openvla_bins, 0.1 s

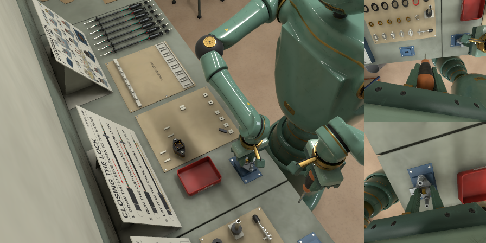R 219 133 1187, 4 57 82, -91 37 -21, 25. L 335 153 893, 5 56 82, -12 -82 57, 29. Base. Camera 1919, -5 -57 -82

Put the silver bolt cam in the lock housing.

128 128 128 128 128 128 93 128 128 128 128 128 128 0 128 128 128
